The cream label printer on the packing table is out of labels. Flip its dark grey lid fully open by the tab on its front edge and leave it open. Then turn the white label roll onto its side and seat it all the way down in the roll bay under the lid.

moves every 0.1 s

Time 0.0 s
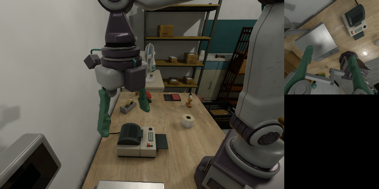C530 R491548301501600501573499568100

hold
R501505504500498499500
R502512511501496497495
R504522521502493495500
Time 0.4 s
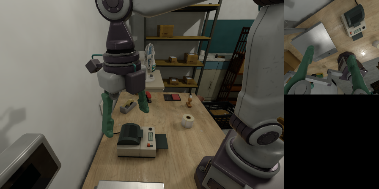C530 R492551304504600502570496571095

R505532530502489493495
R506540537501486492500
R507545541500484491495
R508547543499484491500
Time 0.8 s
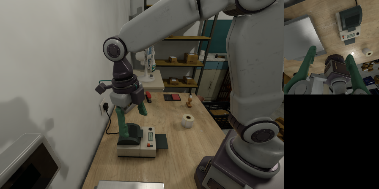C530 R494570321516599504552488585085

R508546543498484491496
R507546543497483492500
R507547543496483494493
R507545541495483496500
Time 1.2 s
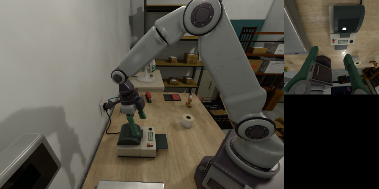C530 R498590339527596502527490596074

R506543540495483497500
R504538535496486498500
R504530528497489499500
R503521520498491500500
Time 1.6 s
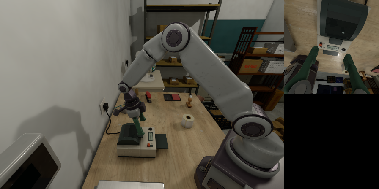C530 R500606353529596501507497600074

R501513513499494501500
R500506507
R500502502500499500500
hold
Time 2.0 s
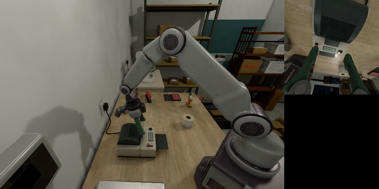C530 R500608356529596501503498600074

hold
R500501500
R500507499500500499500
R499514498499500498494
R499519498498500497500
